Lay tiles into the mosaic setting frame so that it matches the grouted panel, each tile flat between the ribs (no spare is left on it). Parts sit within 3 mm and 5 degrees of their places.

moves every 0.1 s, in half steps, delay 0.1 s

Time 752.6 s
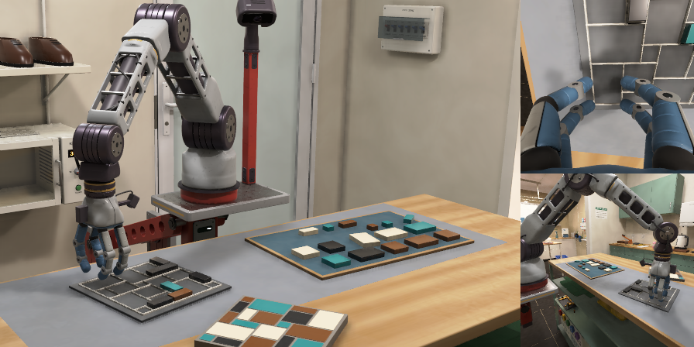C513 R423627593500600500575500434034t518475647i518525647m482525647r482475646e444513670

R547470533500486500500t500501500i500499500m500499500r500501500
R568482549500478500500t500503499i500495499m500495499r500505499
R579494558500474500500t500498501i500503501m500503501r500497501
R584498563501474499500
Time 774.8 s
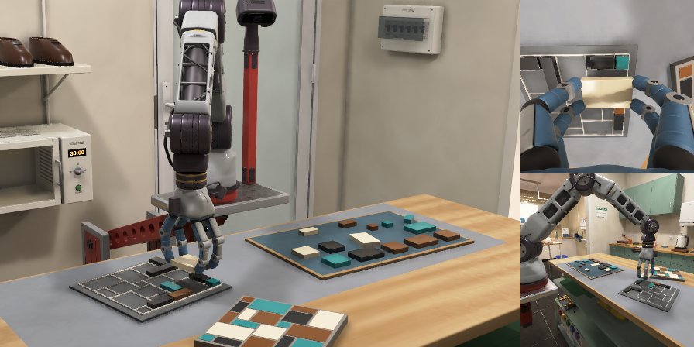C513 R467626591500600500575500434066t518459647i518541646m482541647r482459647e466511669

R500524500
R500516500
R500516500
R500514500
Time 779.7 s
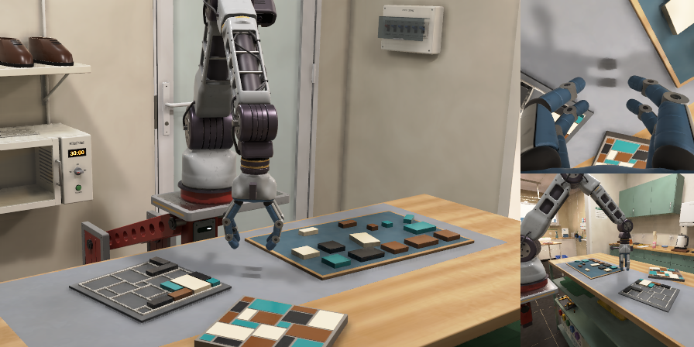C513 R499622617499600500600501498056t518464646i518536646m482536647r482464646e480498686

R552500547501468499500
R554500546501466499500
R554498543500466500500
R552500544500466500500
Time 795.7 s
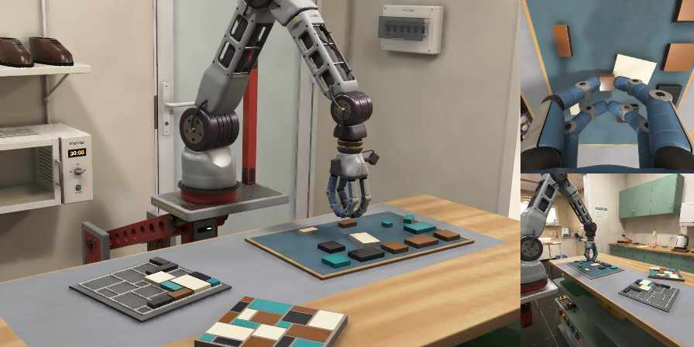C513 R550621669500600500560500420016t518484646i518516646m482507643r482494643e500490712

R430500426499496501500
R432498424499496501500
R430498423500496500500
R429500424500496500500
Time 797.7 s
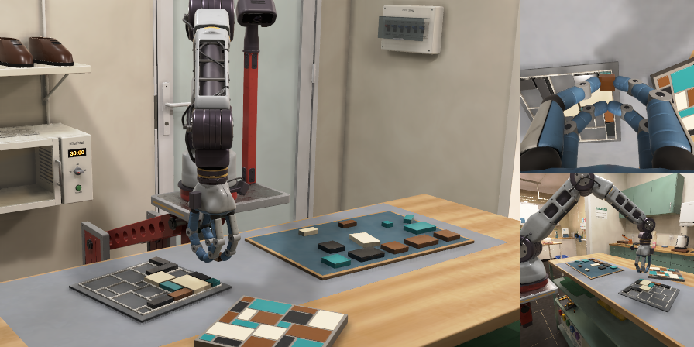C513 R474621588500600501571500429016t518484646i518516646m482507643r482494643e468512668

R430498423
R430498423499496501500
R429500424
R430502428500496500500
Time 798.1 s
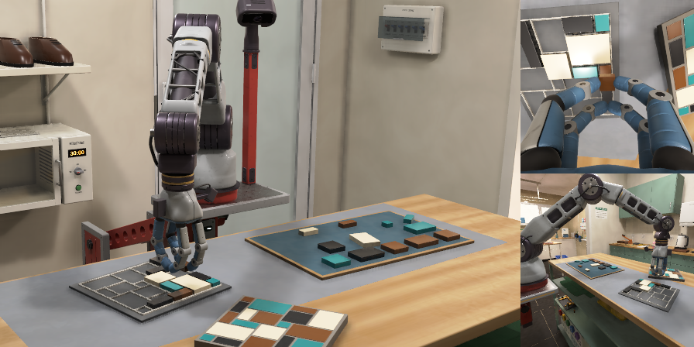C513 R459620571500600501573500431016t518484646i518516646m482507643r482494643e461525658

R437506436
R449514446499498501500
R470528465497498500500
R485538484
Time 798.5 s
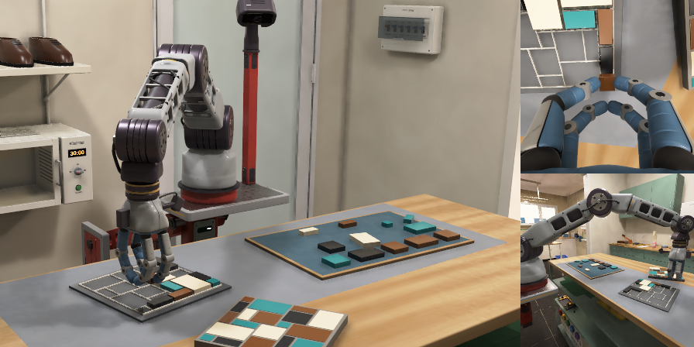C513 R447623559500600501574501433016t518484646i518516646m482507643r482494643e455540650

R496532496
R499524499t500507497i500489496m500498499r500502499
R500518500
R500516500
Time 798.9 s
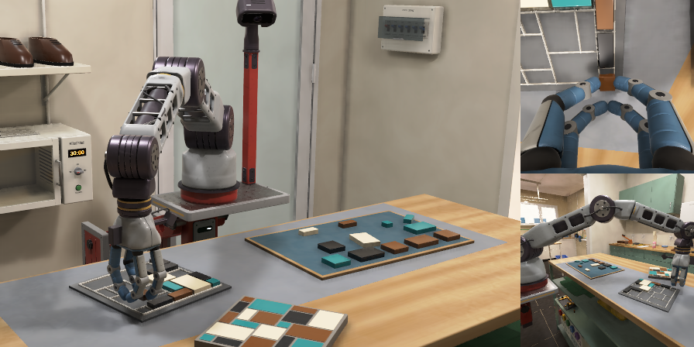C513 R446628557500600500574500433016t518484646i518516646m482507643r482494643e455543649

R503514500t500508497i500488496m500497499r500503499
R501514499
R500512500
R500508500i500487495
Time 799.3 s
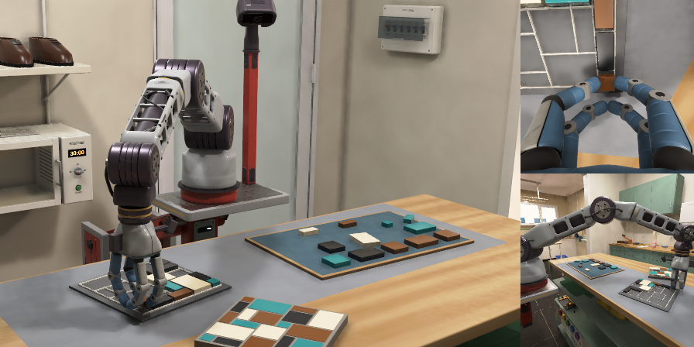C513 R446632557500600500574500433016t518484646i518516646m482507643r482494643e455544648

hold
hold
hold
R499500501i500488496
R499502501
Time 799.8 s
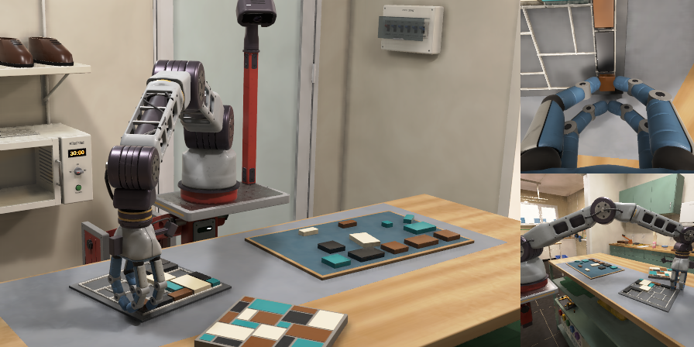C513 R446633557500600500574500433016t518484646i518516646m482507643r482494643e455544648

R499502501
R500504500
R500504500
R500504500
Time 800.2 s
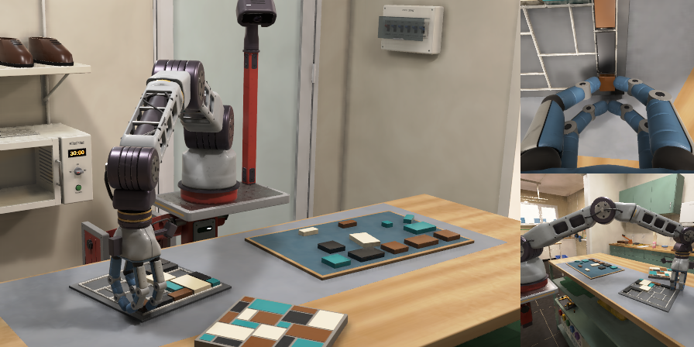C513 R446633558500600500574500433016t518484646i518516646m482507643r482494643e455545648

R500502500
hold
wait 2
Rt500504499i500494498m500499500r500501500
Rt500501500i500499500m500499500r500501500
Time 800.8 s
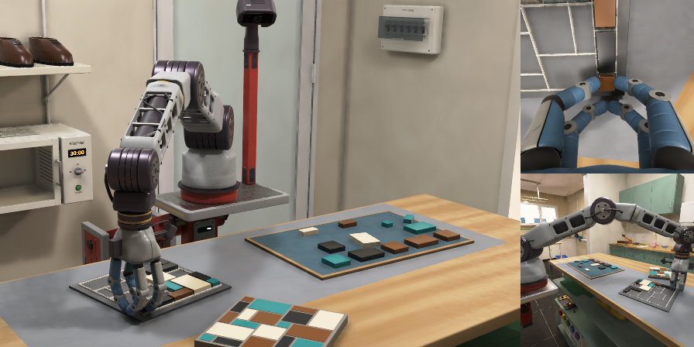C513 R446634558500600500574500433016t518484646i518516646m482507643r482494643e455545648

Rt500499500i500501500m500501500r500499500
hold
Rt500499500i500501500m500501500r500499500
Rt500499500m500502500r500498500
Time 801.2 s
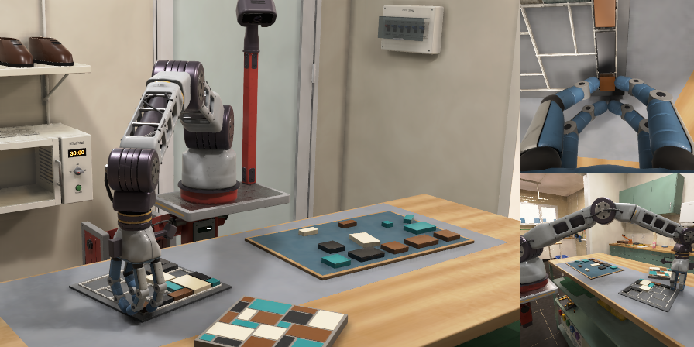C513 R446634558500600500574500433019t518483646i518518646m482508643r482493643e455545648

Rt500495500i500505500m500506501r500494501
Rt500494500i500506500m500511502r500488502
Rm500512502r500488502
Rt500498500i500502500m500510502r500490502
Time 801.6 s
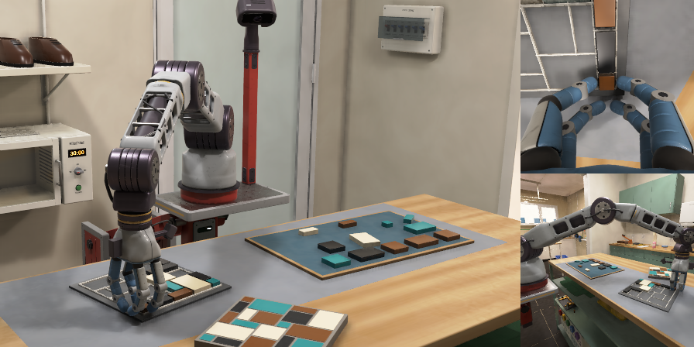C513 R446634558500600500574500433029t518477646i518522646m482515644r482485645e455545648

hold
Rr500496501
Rm500502501
hold
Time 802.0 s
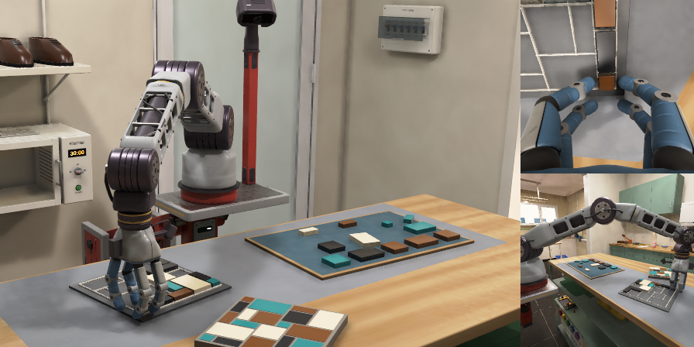C513 R446634558500600500574500433031t518476646i518523647m482523646r482477646e455545648

hold
R500492500
R500482500
R500466500
R503458503
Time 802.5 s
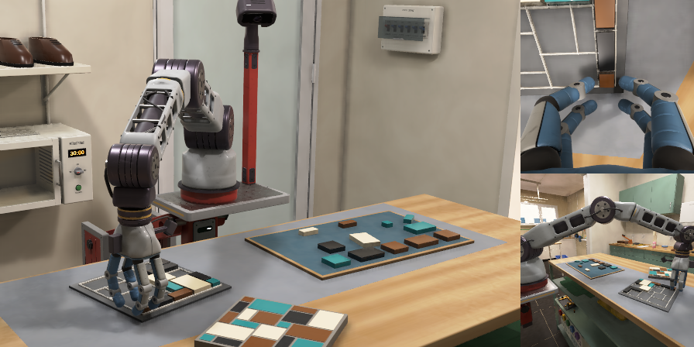C513 R446631558500600500574500433031t518476646i518523647m482523647r482477646e455544648

R515452516
R531456534
R551472554501502501500
R563492567501504501500
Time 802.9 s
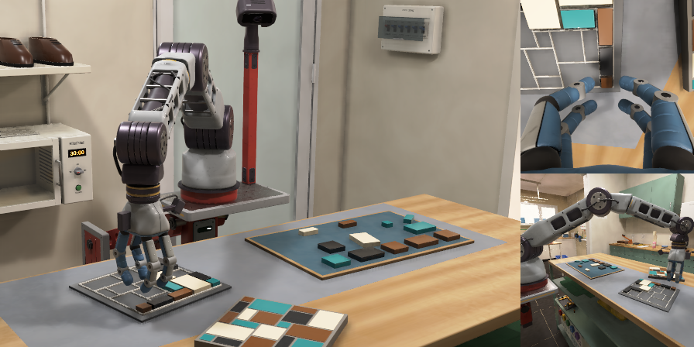C513 R452622564500600500574500432031t518476646i518523647m482523647r482477646e458531654

R571500573500504500500
R571500573
R573500574501504499500
R573500574
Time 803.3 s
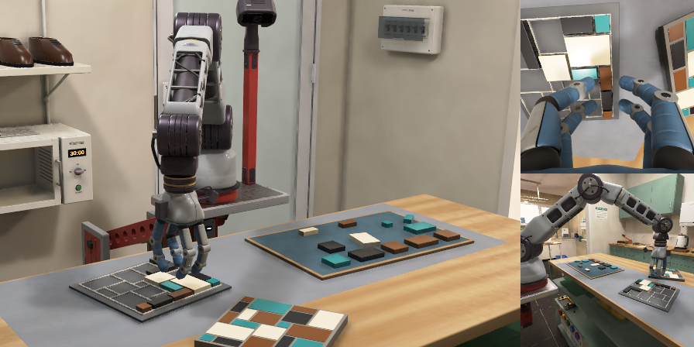C513 R467622580500600500572500431031t518476646i518523647m482523647r482477646e466516664

R573500574501504499500
R573500574500504500500
R573500574500504500500
R573498572
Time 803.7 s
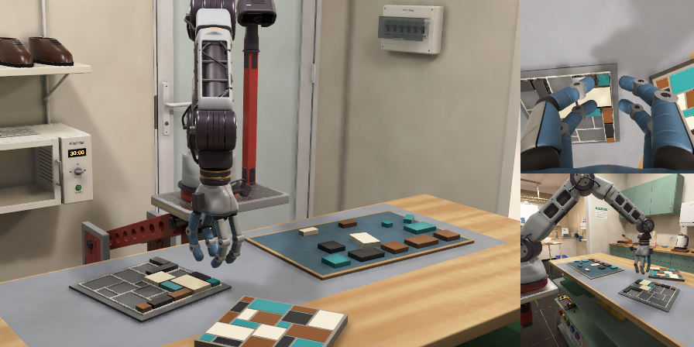C513 R481622594500600499570500429031t518476646i518523647m482523647r482477646e471509672

R570498572501504499500
R570498574
R571500573503504500500
R571500573
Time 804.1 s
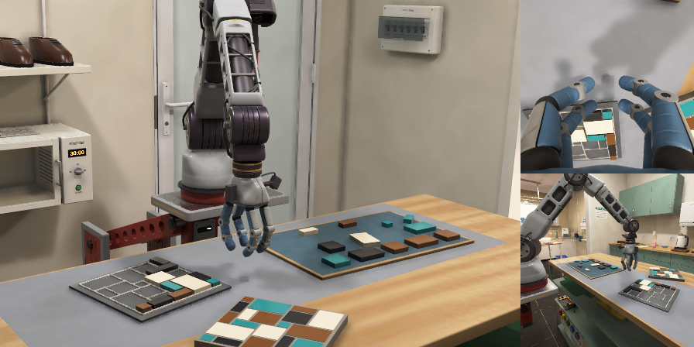C513 R498622612500600500568500427031t518476646i518523647m482523647r482477646e480500683

R571500573500504500500
R571500573
R571502573501504499500
R571500573501504499500
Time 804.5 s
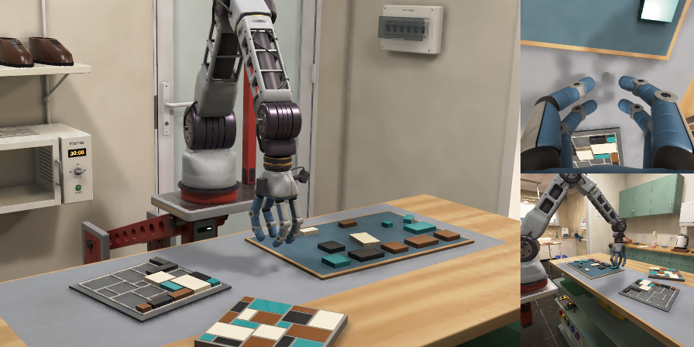C513 R513622627500600500566500425031t518476646i518523647m482523647r482477646e487495692

R571500573501504499500
R573500574500504500500
R573500574500504500500
R570498574
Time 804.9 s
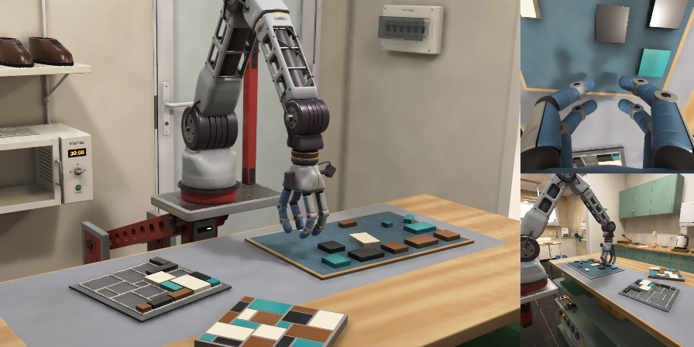C513 R526622641499600499564500423031t518476646i518523647m482523647r482477646e492493699

R570500574501502499500
R573500574501504499500
R573500574501504499500
R571498573501504499500
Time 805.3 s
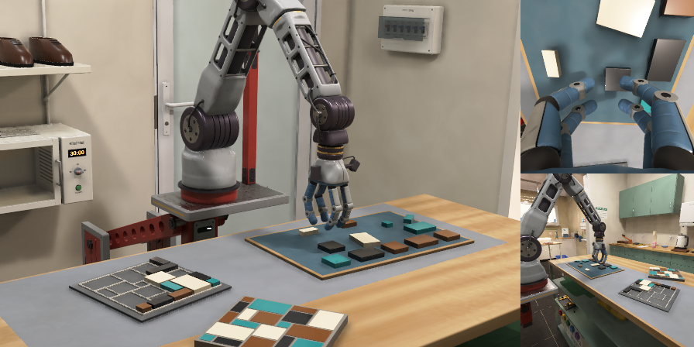C513 R542622657499600500562500422031t518476646i518523647m482523647r482477646e498491706

R571500573501504499500
R573500574
R571498573500504500500
R573498572
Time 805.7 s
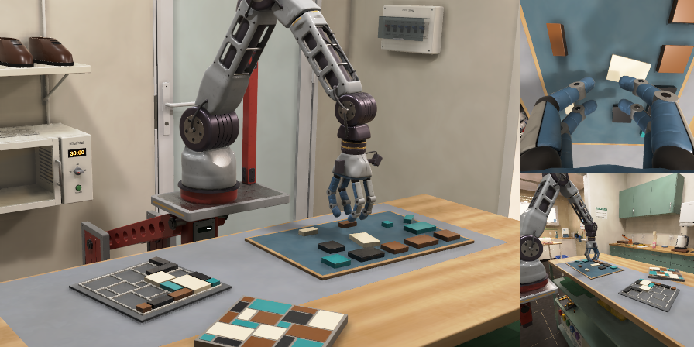C513 R559621675499600500560500420031t518476646i518523647m482523647r482477646e506491715

R573500572501504499500
R571504573501504499500
R569506570
R562514563501502499500
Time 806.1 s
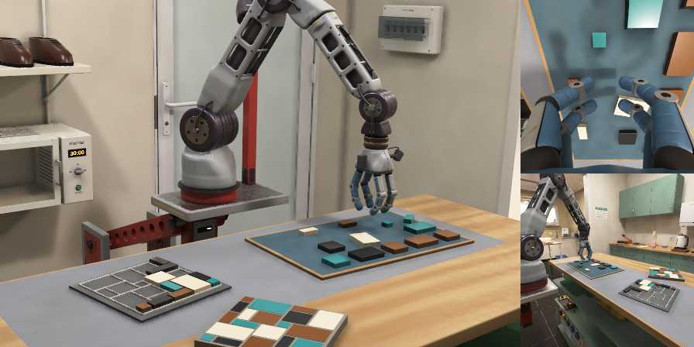C513 R574622691499600500558500418031t518476646i518523647m482523647r482477646e514493721

R541532541
R519552520
R505550506
R500540500
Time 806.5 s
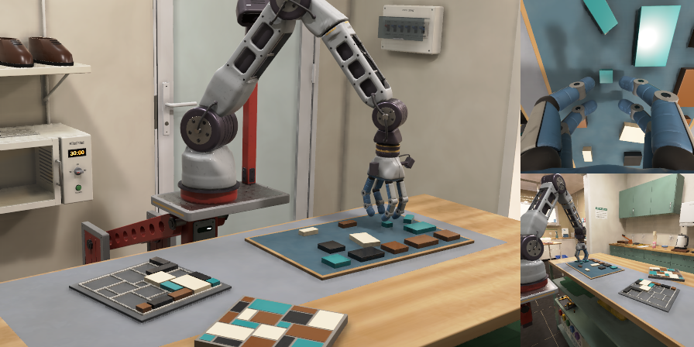C513 R580631697500600500557500418031t518476646i518523647m482523647r482477646e522498722

R497524500
R499512501
hold
hold
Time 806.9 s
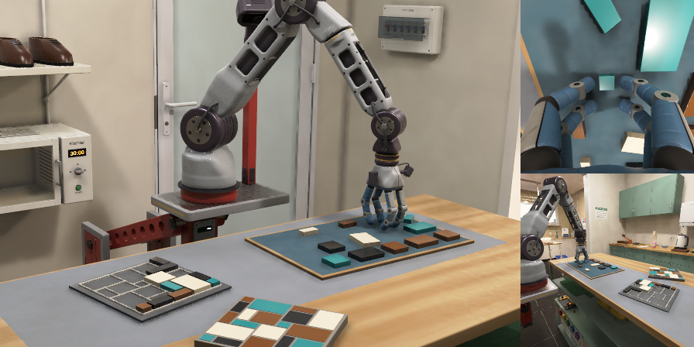C513 R580634697500600500557500418031t518476646i518523647m482523647r482477646e523499721

hold
Rt500503500i500497500m500496500r500503500
Rt500505500i500495500m500495500r500504500
Rm500495500r500504500
Rt500504500i500495500m500495500r500504500
Rt500504500i500496500m500496500r500504500
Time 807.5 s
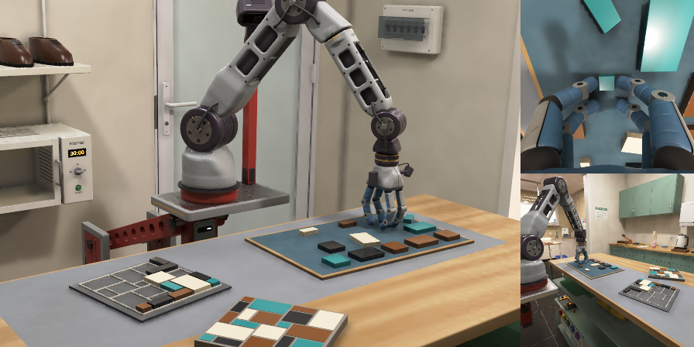C513 R580634697500600500557500418021t518481646i518519647m482518647r482481646e523499721

Rt500502499i500496499m500496499r500504499
Rt500506498i500491497m500491497r500508497
Rt500509497i500486495m500487495r500512496
Ri500487495r500510496
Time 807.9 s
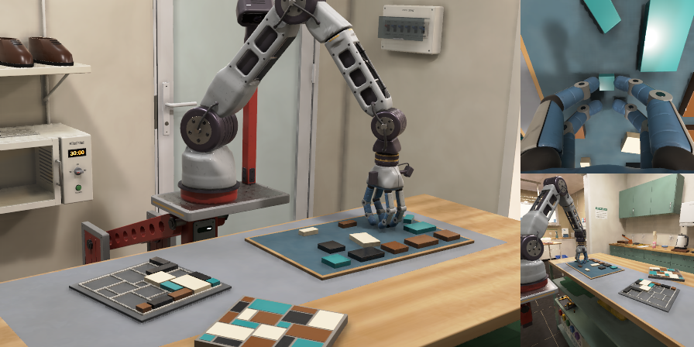C513 R580634697500600500557500418017t518483646i518516646m482510644r482488644e523499721

Rt500509497i500487495r500507498
hold
Rt500509497
Ri500488496
R500496500
R499488499t500508498i500489497m500499500r500501500
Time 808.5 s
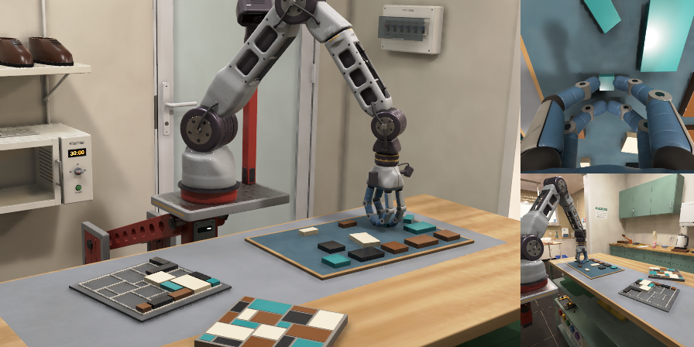C513 R580634697500600500557500418016t518484646i518516646m482506643r482493643e523499721

R499474499t500507497i500490496m500500501r500500501
R500462500t500506498i500491497m500501501r500499501
R492454494t500504498i500494498m500503501r500497501
R478452482t500503499i500495499m500504501r500496501
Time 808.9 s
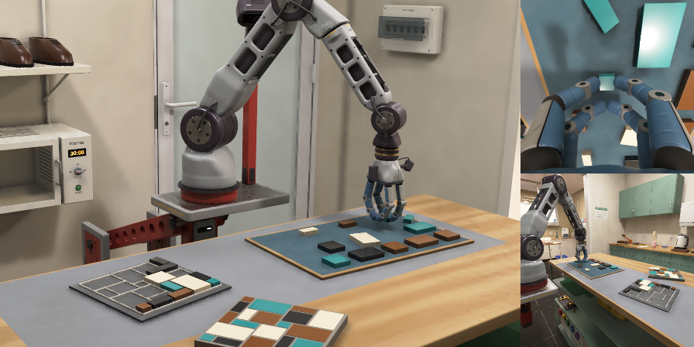C513 R579628696500600500557500418017t518484647i518516646m482507644r482492644e519496722

R456462465i500497499m500505501r500495501
R435482448500498500500t500503499m500504501
R421496440499496501500t500504499i500494498m500501500r500499500
R420500438499496501500t500507497i500490496m500495498r500505498
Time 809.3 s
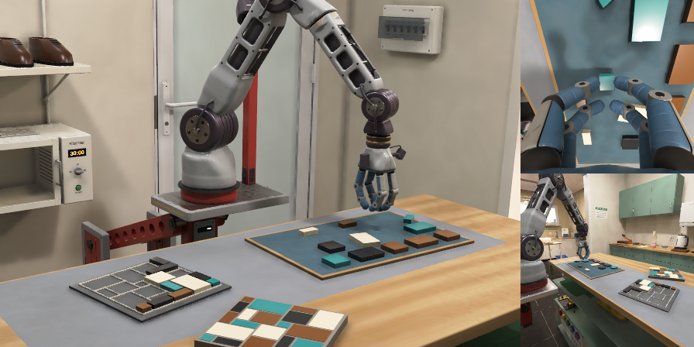C513 R571622689500600500558500418018t518483647i518517647m482511645r482487645e511492721

R421502440500496500500t500509497i500487495m500492497r500508497
R418500439500496500500i500487495
R418500439499496501500t500509497i500487495m500495498r500505498
R420500438499496501500t500508497i500488496m500498499r500502499
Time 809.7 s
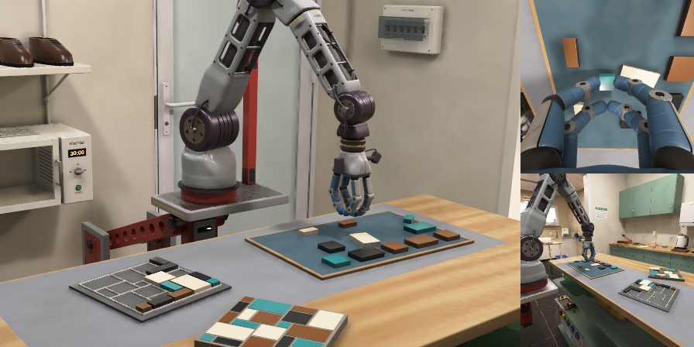C513 R553622676501600500560500420016t518484646i518516646m482506643r482492643e503490716

R420500438500496503500t500506498i500490497m500500501r500500501
R418498439500496503500t500505498i500492498m500502501r500498501
R420498438500496500500i500493498m500503501r500497501
R420498438500496500500t500504499i500494498m500503501r500497501
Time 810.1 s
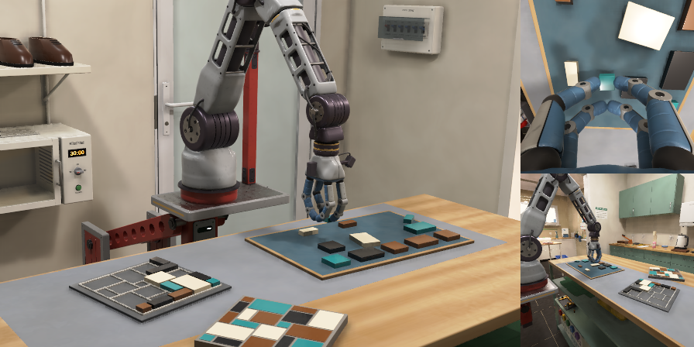C513 R536622663500600501563501422017t518484646i518516647m482507644r482492644e495489711

R420498438499496501500t500503499i500495498m500504501r500496501
R418498439499496501500
R418500439499496501500m500502501
R420500438t500504498i500494498m500499500r500501500
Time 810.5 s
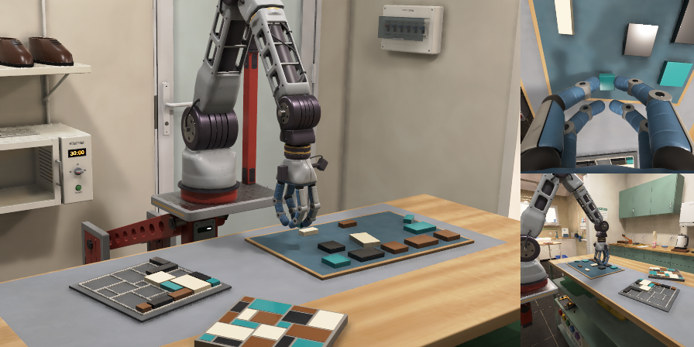C513 R519621650500600500565500424017t518483647i518517647m482510645r482488645e487489705

R420500438499496501500t500507498i500491497m500496499r500504499
R419498437t500507497i500490496m500495498r500505498
R419498437500496500500t500508497i500489496m500495498r500505498
R419500437500496500500t500506498i500490497m500498499r500502499
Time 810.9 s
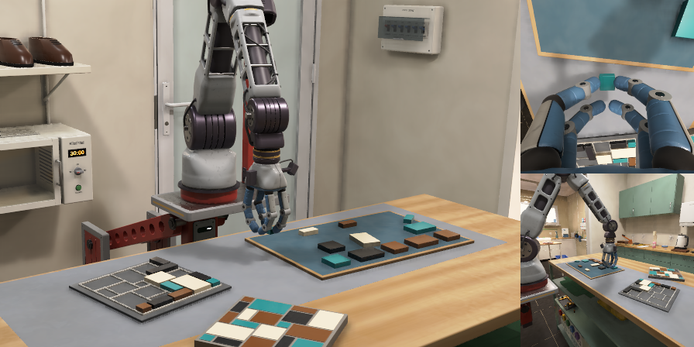C513 R499621635500600500567500426016t518484646i518516646m482507644r482491644e479491697

R420500438499496501500i500492497m500501500r500499500
R421500440500496503500t500505499i500492498r500498501
R420500438499496501500t500504498i500493498m500502501r500498501
R419500437499496501500i500494498m500502501r500498501
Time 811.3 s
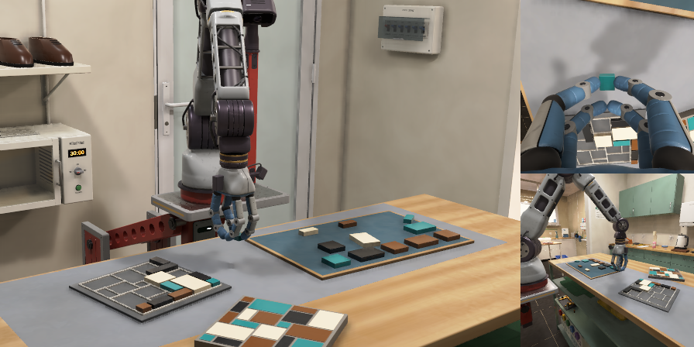C513 R484621623500600500569500428017t518484647i518516646m482507643r482491644e473494691

R419500437499496501500t500504498i500495498m500503501r500497501
R420502438t500504499r500498501
R420500438500496500500t500507498i500490497m500497499r500503499
R421500440t500509497i500487495m500493497r500507497
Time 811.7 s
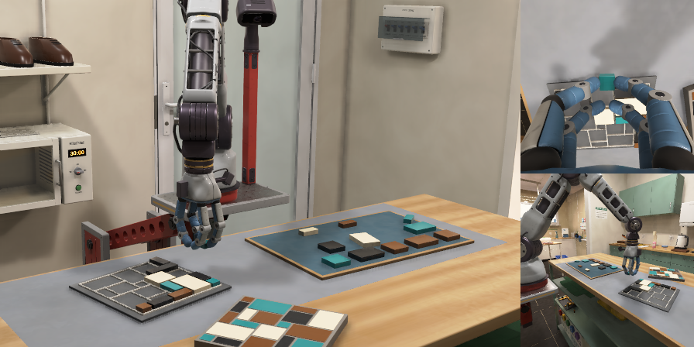C513 R467621609500600500571500430017t518484646i518517646m482510644r482489645e466499683

R421500440499496501500
R420498438499496501500t500508497i500489496m500497499r500503499
R424500442t500506498i500491498m500501501r500499501
R434508450500498500500t500505498i500493498m500502501r500498501
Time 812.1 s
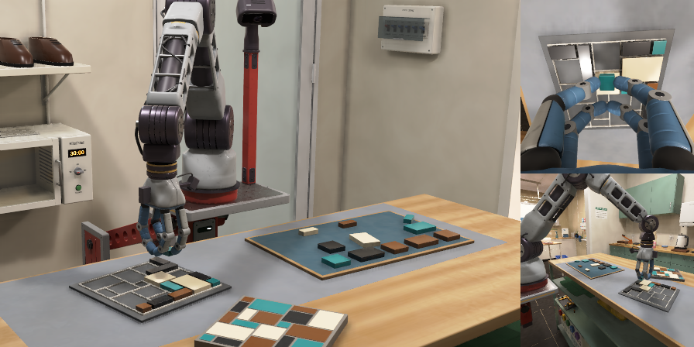C513 R450621596500600500573500432016t518484646i518516646m482506643r482493643e458506675

R454520463t500504498i500494498m500503501r500497501
R475534479499498501500t500503499i500495498m500504501r500496501
R492536494i500496499m500504502r500496502
R499528499t500505498i500494498m500501500r500499500
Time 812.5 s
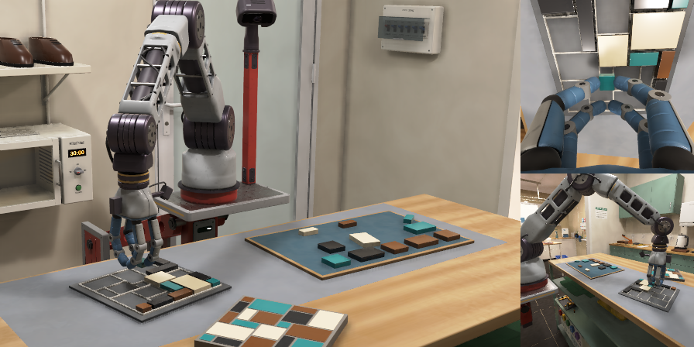C513 R440625588500600500574500433017t518484646i518516647m482509644r482490644e452513668

R500520500t500507498i500490497m500496499r500504499
R501516501i500491497m500496498r500504498
R501516501i500490497m500496499r500504499
R500514500t500506498i500492497m500499500r500501500
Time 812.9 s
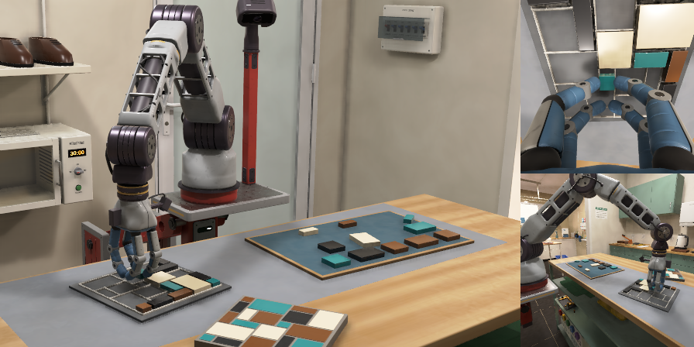C513 R439630588500600500574500433016t518484646i518516647m482508644r482491644e452515666

R500512500t500504498i500494498m500502501r500498501
R500508500i500495498m500504501r500496501
R500506500t500503499i500496499m500505501r500495501
Rt500502499i500497499m500504501r500496501
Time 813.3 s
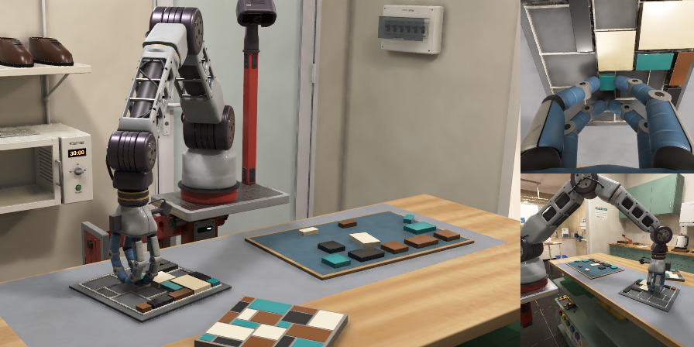C513 R439632588500600500574500433017t518484646i518516647m482508644r482490644e452516665

Rt500504499i500493498m500499500r500501500
Rt500508498i500489496m500494498r500506498
Rt500510497i500486495m500491497r500509497
Rt500509497i500488496m500494498r500506498
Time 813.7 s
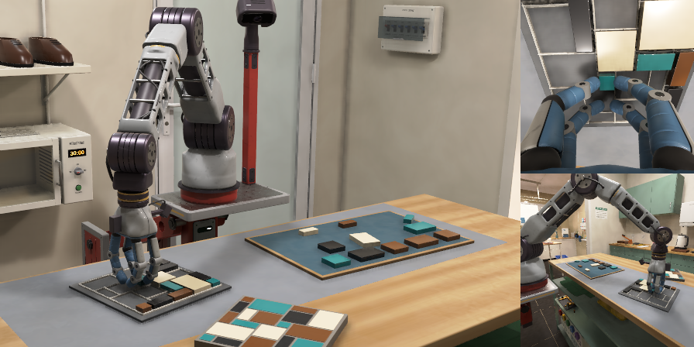C513 R439633588500600500574500433016t518484647i518516647m482508644r482490644e452517665

R500500500t500506498i500491497m500499500r500501500
R500502500t500504498i500493498m500503501r500497501
Rt500503498i500495498m500504501r500496501
R500504500t500503499i500496499m500505502r500495502
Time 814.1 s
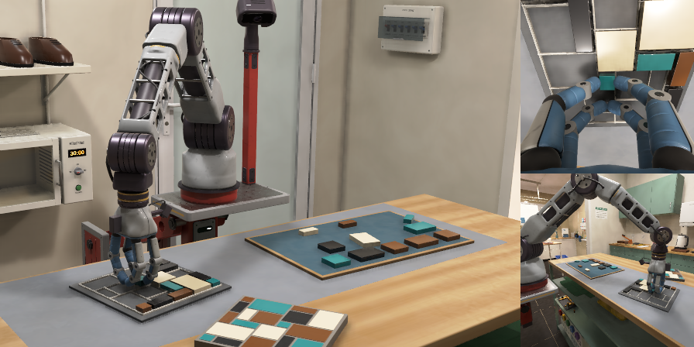C513 R439633588500600500574500433017t518484647i518516647m482508644r482491644e452517665

R500504500t500503499
R500504500t500504499i500495498m500501500r500499500
hold
Rt500503499m500501500r500499500
